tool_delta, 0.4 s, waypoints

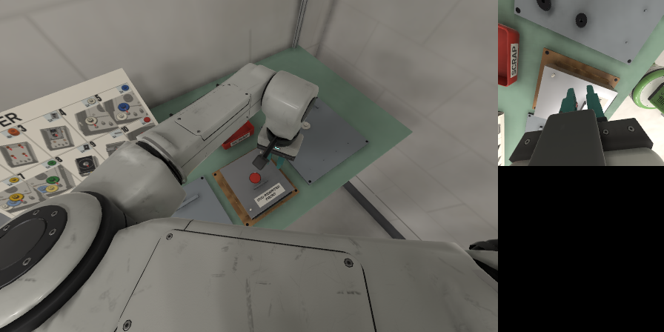R 72 454 237, 0 100 0, 92 0 -40, 23. Base. Head -34 64. Camera 540, 0 90 44, 100 0 0

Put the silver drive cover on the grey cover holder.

R445490497500500554496
